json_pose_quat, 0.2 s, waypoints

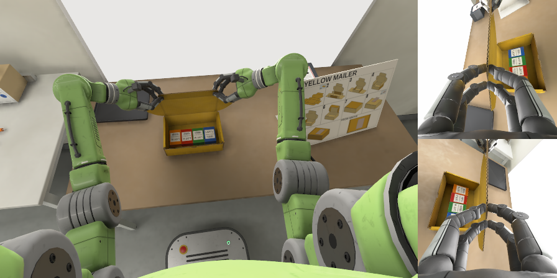R 595 -111 989, 35 71 -62, 87 0 49, 0, tips 18 -7 145, 18 5 144, -18 5 146, -18 -4 146. L 598 106 989, 35 -71 -61, -87 -2 -49, 0, tips 18 6 146, 18 -6 146, -18 -5 145, -18 4 146. Base. Camera 98 -9 1535, 49 -7 -87, -13 -99 0
{"right": {"position": [0.595, -0.111, 0.989], "rotation": [0.096, -0.561, -0.702, -0.427], "gripper": 0.000, "thumb": [0.018, -0.007, 0.145], "index": [0.018, 0.005, 0.144], "middle": [-0.018, 0.005, 0.146], "ring": [-0.018, -0.004, 0.146]}, "left": {"position": [0.598, 0.106, 0.989], "rotation": [0.096, 0.569, -0.695, 0.429], "gripper": 0.000, "thumb": [0.018, 0.006, 0.146], "index": [0.018, -0.006, 0.146], "middle": [-0.018, -0.005, 0.145], "ring": [-0.018, 0.004, 0.146]}, "base": [0.000, 0.000, 0.000]}

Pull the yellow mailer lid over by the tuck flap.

{"right": {"position": [0.607, -0.112, 0.991], "rotation": [0.135, -0.585, -0.696, -0.395], "thumb": [0.018, 0.017, 0.131], "index": [0.022, -0.035, 0.108], "middle": [-0.018, -0.037, 0.111], "ring": [-0.018, 0.037, 0.112]}, "left": {"position": [0.609, 0.108, 0.990], "rotation": [0.137, 0.592, -0.690, 0.394], "thumb": [0.017, -0.022, 0.128], "index": [0.021, 0.039, 0.105], "middle": [-0.018, 0.035, 0.112], "ring": [-0.018, -0.037, 0.112]}}
